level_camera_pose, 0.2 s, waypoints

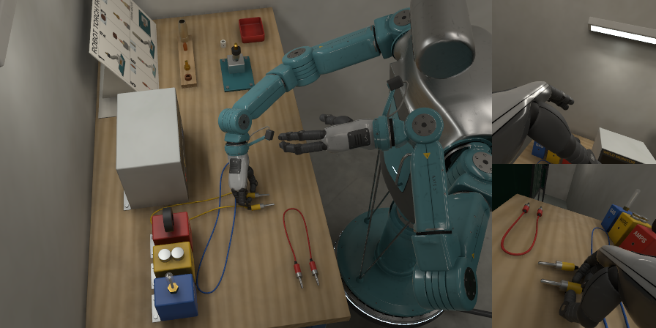R -19 1246 802, 31 94 -11, -34 0 -94, 5, tips 18 32 107, 18 60 108, 6 43 74. L 95 812 682, -66 48 58, 73 22 65, 96, tips 15 12 123, 21 -106 124, 4 -106 125. Base. Camera 1244, -2 80 59, 100 3 0
R495811450531594489466500406005t500500500i500500500m500500500 L524703420434548558573522565096t500500500i500500500m500500500 B500500500

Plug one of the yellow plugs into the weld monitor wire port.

R495811451531594489466500406000t501512493i502488492m500500497
